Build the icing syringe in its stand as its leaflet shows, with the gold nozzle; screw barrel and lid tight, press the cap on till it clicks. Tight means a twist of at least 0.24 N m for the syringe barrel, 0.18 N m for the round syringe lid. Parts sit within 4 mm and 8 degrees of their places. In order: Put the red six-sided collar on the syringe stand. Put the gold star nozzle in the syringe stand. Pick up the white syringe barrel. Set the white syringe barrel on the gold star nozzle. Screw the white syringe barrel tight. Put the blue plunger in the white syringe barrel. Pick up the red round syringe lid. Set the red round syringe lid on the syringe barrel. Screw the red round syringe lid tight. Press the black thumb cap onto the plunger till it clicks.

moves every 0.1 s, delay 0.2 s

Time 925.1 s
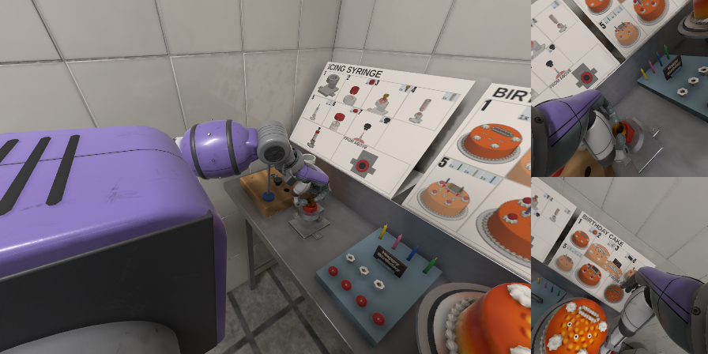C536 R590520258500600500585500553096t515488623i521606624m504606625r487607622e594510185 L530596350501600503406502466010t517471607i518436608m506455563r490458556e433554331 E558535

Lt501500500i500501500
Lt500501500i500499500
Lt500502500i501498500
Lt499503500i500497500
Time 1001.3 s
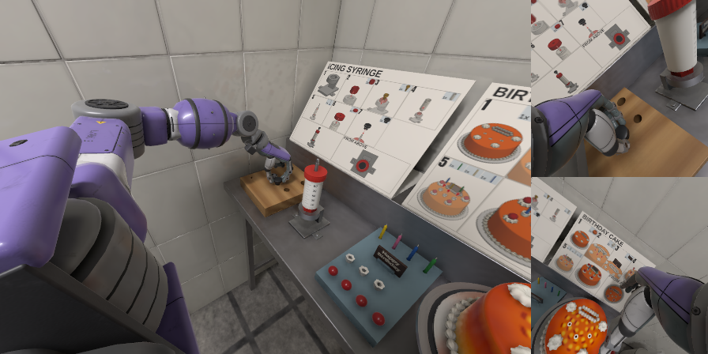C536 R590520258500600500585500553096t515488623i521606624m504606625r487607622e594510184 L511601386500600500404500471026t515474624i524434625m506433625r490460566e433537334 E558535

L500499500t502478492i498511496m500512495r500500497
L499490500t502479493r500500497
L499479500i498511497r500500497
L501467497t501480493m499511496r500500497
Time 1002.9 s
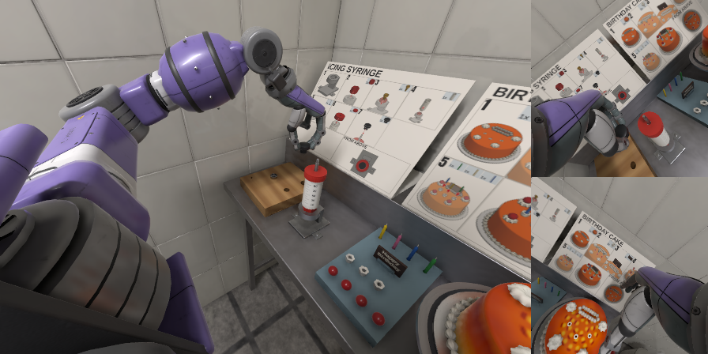C536 R590520258500600500585500553096t515488623i521606624m504606625r487607622e594510184 L525556358500600501406500467021t515471623i524435625m506434624r490457556e433533334 E558535

L508502485
L504505493t501480493i499511497m500511496
Lt500485496i499508498m500508497
L501501500t500486496
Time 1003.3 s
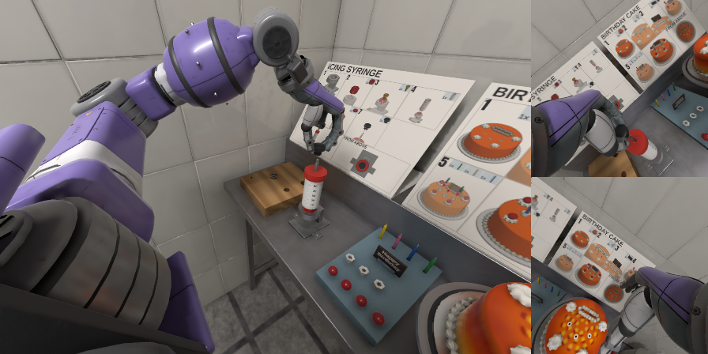C536 R590520258500600500585500553096t515488623i521606624m504606625r487607622e594510184 L530552349500600500406500466021t515471624i524435625m506434624r490457556e437531336 E558535

Li498507498
hold
Lt501484495i499507498
L500501499501500500500t501482495i499508498m500509497
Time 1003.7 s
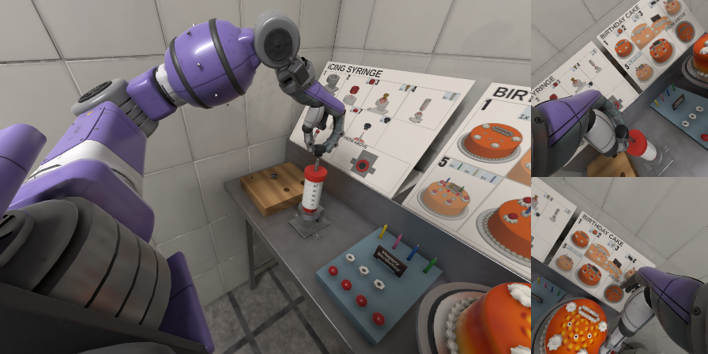C536 R590520258500600500585500553096t515488623i521606624m504606625r487607622e594510184 L530553349500600500406500466022t514472624i524435625m506434625r490457556e438531336 E558535

L501504498t502481494i499509497m500510496
L501506498502500499500
L500506500
L499506500
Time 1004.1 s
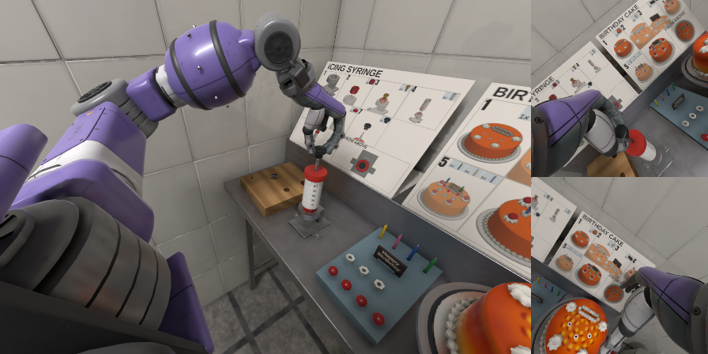C536 R590520258500600500585500553096t515488623i521606624m504606625r487607622e594510184 L531554348501600502406501466022t515472624i524435625m506434624r490457556e437531335 E558535

L500505500
L500504500
hold
Lt502480493
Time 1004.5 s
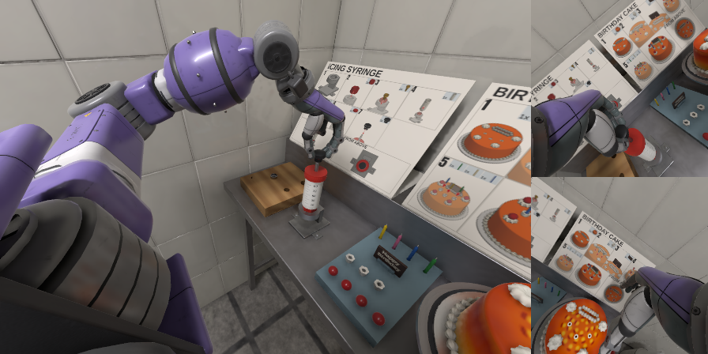C536 R590520258500600500585500553096t515488623i521606624m504606625r487607622e594510184 L530556348501600502406502466022t515472624i524435625m506434624r490457556e436532335 E558535

hold
hold
L500502501
L500505501i498510497m499511496
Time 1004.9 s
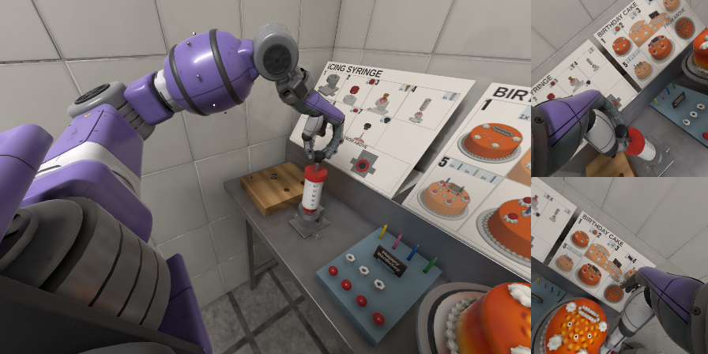C536 R590520258500600500585500553096t515488623i521606624m504606625r487607622e594510184 L530556348501600502406502466022t515471623i524435625m506434624r490457556e436532335 E558535

L500507500t502480493
L500507500
L500509500t503476491i499512496m500512495
L500510501t503471489i498514496m500514494
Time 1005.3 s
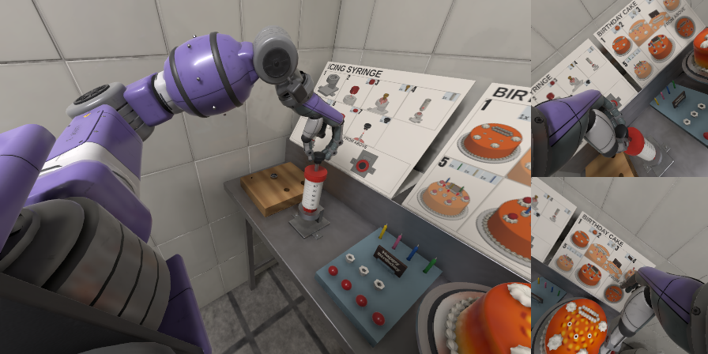C536 R590520258500600500585500553096t515488623i521606624m504606625r487607622e594510185 L531558349501600502406502466022t515471623i523435625m505434624r490457556e436532335 E558535

L500509500t504468487i498515495m500516493
L500508500
L500504500
L500499500
L500495500t504470487m500515494
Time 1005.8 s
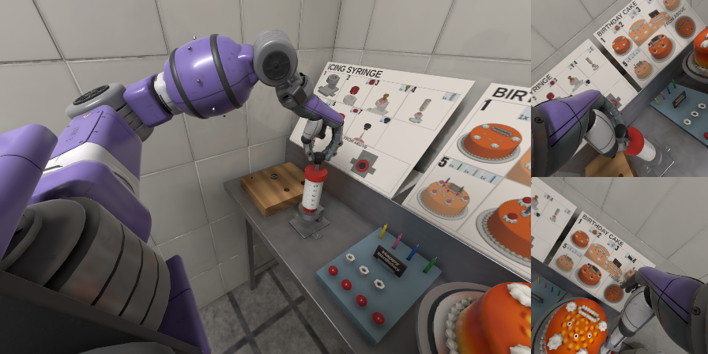C536 R590520258500600500585500553096t515488623i521606624m504606625r487607622e594510185 L531558349502600503406502466021t514471623i524436624m505434624r490457556e436532335 E558535

L500492500t504471489i498513496
L500493500t503478493i498510497m500511496
Lt502483495i498508498m500509497
Lt501484495m500508497
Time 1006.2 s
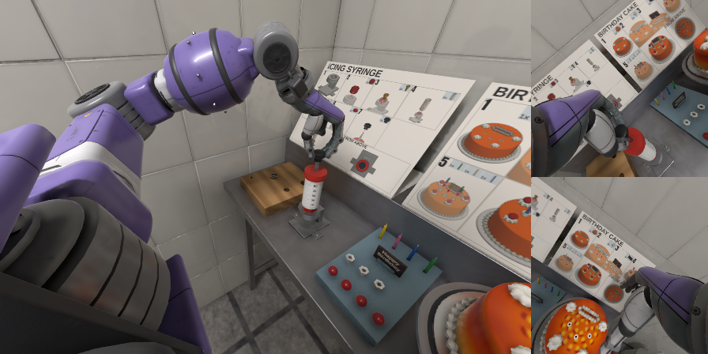C536 R590520258500600500585500553096t515488623i521606624m504606625r487607622e594510184 L530555349501600502406502466021t515471623i524435625m506434624r490457556e436532335 E558535

Lt501484495i499507498
Lt501485496
L500502500t501483495i499508498m500509497
L500505500t501480494i499510497m500510496
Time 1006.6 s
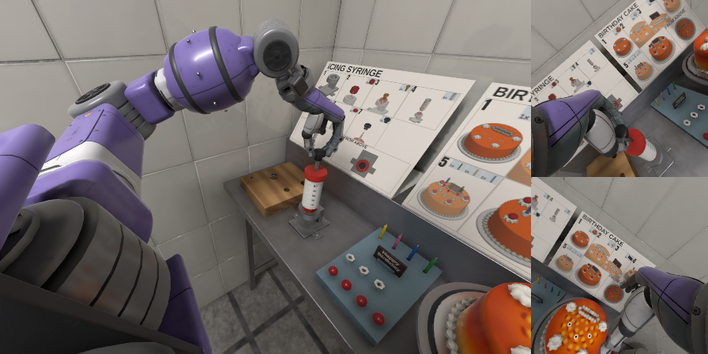C536 R590520258500600500585500553096t515488623i521606624m504606625r487607622e594510184 L530555349501600502406502466022t515472623i523435625m506434624r490457556e436532335 E558535

L500506500
L500506500t502478493i498512497m500512496
L500504500
hold
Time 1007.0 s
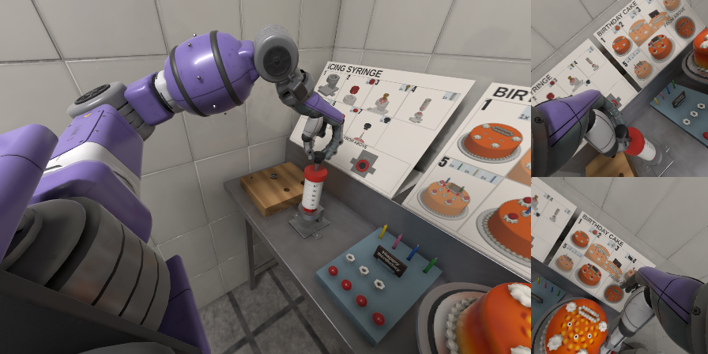C536 R590520258500600500585500553096t515488623i521606624m504606625r487607622e594510184 L530557349501600502406502466022t515471624i524435625m506434624r490457556e436532335 E558535

Lt502475491i499512496m500513495
Lt502473491i498513496m500514495
Lt503473490
Lt501487496i499506498m500507497
Lt500501500i501500500m499500500
Li500499500m500499500
Lt500501500i500498500m500498500
Lt500501500i499497500m500498500
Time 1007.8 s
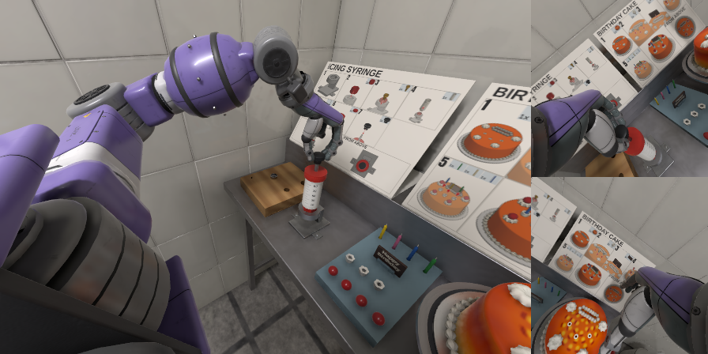C536 R590520258500600500585500553096t515488623i521606624m504606625r487607622e594510184 L530558349501600502406502466023t515473624i524435625m506434625r490457556e436532335 E558535

Lt500503500i500496500m500497500
Lt500510500i500490500m500490500r500502504
Lt501514500i500486500m501486500r500503506
Lt501514500i500487500m501487500r500503507
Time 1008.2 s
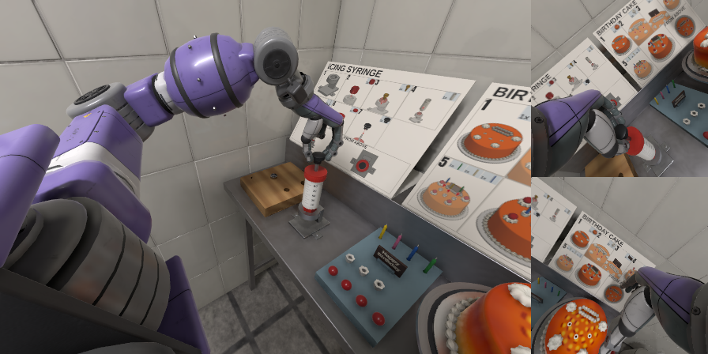C536 R590520258500600500585500553096t515488623i521606624m504606625r487607622e594510184 L530558349501600502406502466030t514475624i524431625m505430625r490457556e436532335 E558535

Li500492500r500501506
Lr500500504
Lr500499503
hold
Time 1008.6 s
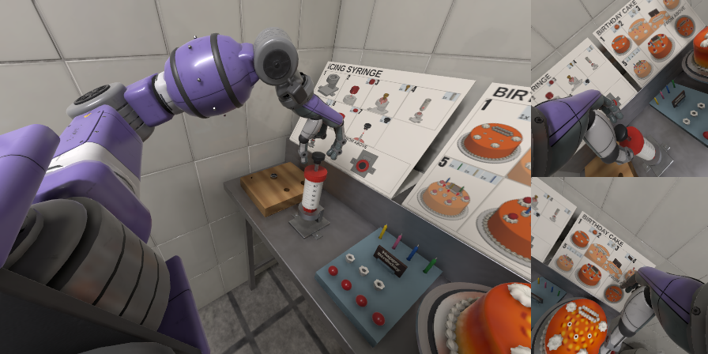C536 R590520258500600500585500553096t515488623i521606624m504606625r487607622e594510184 L530558349501600502406502466058t515490624i524417625m506416625r490460564e436532335 E558535

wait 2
L500499500
L500493500
L500484500
L495475499
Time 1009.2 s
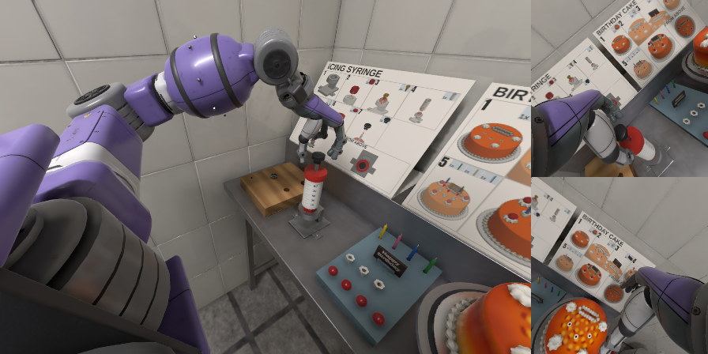C536 R590520258500600500585500553096t515488623i521606624m504606625r487607622e594510184 L530558349501600502406501466060t515491624i524416625m506416625r490459566e436532335 E558535

L487469496
L475472493
L464483491
L457490489
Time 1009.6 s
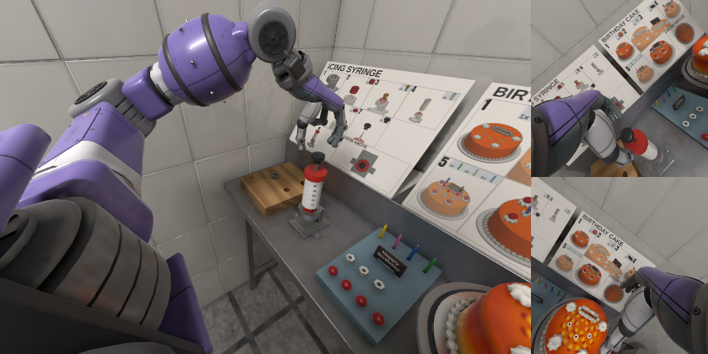C536 R590520258500600500585500553096t515488623i521606624m504606625r487607622e594510184 L528548348501600502406502466060t515491624i524416625m506416625r490459566e436531335 E558535

L457492488
L461493489e477512485
L472495491499500501500e485510489
L483497494e491505494
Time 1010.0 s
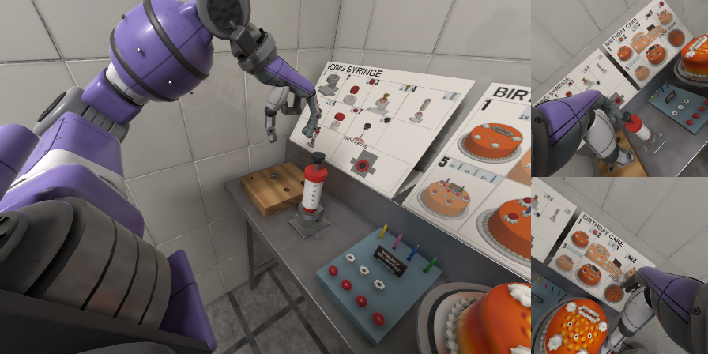C536 R590520258500600500585500553096t515488623i521606624m504606625r487607622e594510184 L511542343501600503406502466060t515491624i524416625m506416625r490459566e425534329 E558535

Le497501498
hold
hold
hold
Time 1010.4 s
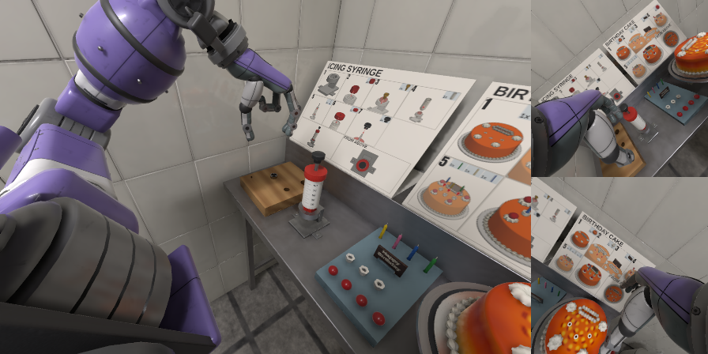C536 R590520258500600500585500553096t515488623i521606624m504606625r487607622e594510184 L503540341501600502406502466060t515491624i524416625m506416625r490459566e420537325 E558535

hold
hold
hold
hold
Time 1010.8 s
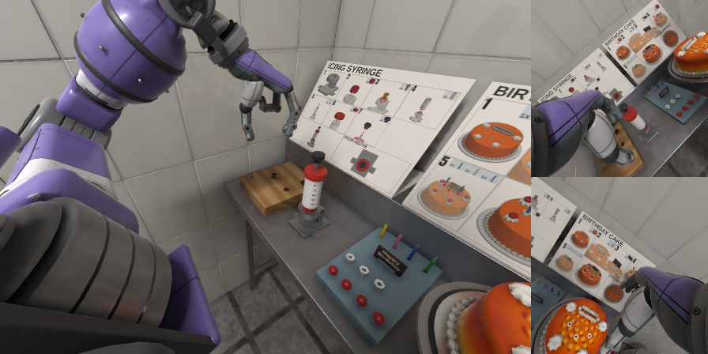C536 R590520258500600500585500553096t515488623i521606624m504606625r487607622e594510184 L503540341501600502406501466060t515491624i524416625m506416625r490459566e420536325 E558535

hold
hold
hold
hold
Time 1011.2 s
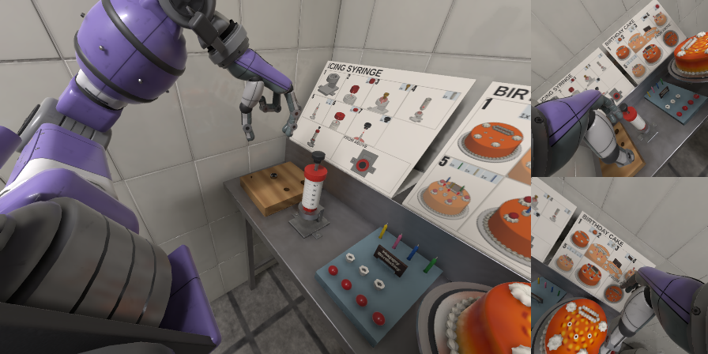C536 R590520258500600500585500553096t515488623i521606624m504606625r487607622e594510184 L503540341501600502406501466060t515491624i524416625m506416625r490459566e420536325 E558535

done
